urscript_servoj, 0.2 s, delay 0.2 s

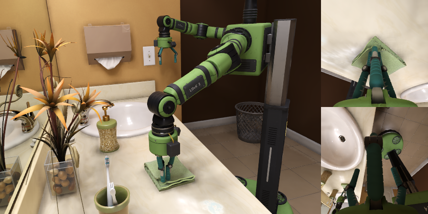R joints 96 3 -78 71 -88 103 -111, 496 43 1054, 0 0 -100, 0 -100 0, 102. L joints 101 104 -129 44 109 -69 58, 123 758 835, 0 0 -100, 86 51 0, 7. Torso joints 725. Camera -198 1319 1272, 48 -82 -32, -87 -49 -4
servoj([1.6705, 0.0478, -1.3684, 1.2318, -1.5442, 1.7990, -1.9452]) # right
rq_move(0) # right
servoj([1.7579, 1.8101, -2.2468, 0.7724, 1.9069, -1.1972, 1.0178]) # left
rq_move(238) # left
set_torso([0.725])

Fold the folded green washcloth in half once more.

servoj([1.7681, 1.8020, -2.2622, 0.7455, 1.9195, -1.2018, 0.9940]) # left
rq_move(237) # left
